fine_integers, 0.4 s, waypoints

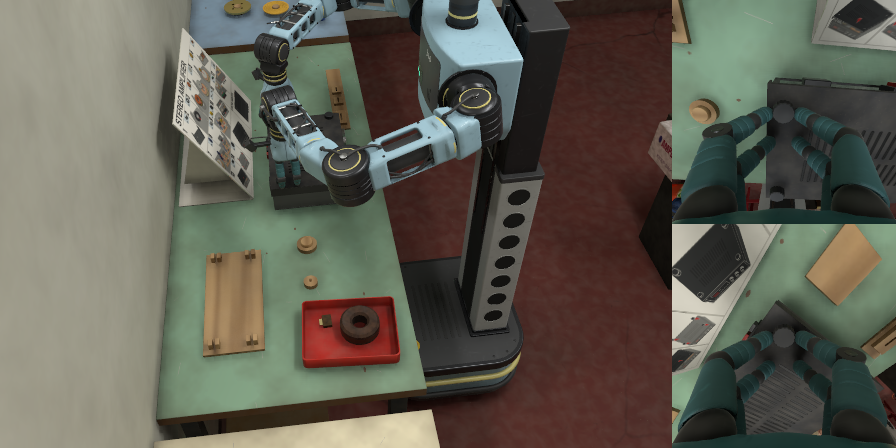R 462 -191 918, 0 0 -100, -79 -62 0, 21, tips 19 -19 131, 19 19 131, -19 18 131, -19 -18 131. L 456 29 918, 0 0 -100, 6 -100 0, 21, tips 18 18 131, 19 -19 131, -19 -17 131, -19 17 131. Base. Camera 428 1248 2030, -5 -68 -73, -99 11 -4
46229,-19102,91803,28236,-13758,-40,2147,1869,-1859,13109,1857,1908,13108,-1857,1781,13060,-1857,-1796,13052,45563,2934,91850,31399,971,36,2105,1822,1808,13105,1857,-1917,13146,-1857,-1712,13081,-1857,1674,13094,0,0,0

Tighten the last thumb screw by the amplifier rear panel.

46449,-18925,91803,27124,-15837,-75,381,1869,-855,12702,1857,282,12497,-1857,332,12537,-1857,-348,12529,45606,3331,91650,31395,-1356,-5,406,1823,824,12757,1857,-202,12478,-1857,-264,12524,-1857,223,12538,-3,11,1
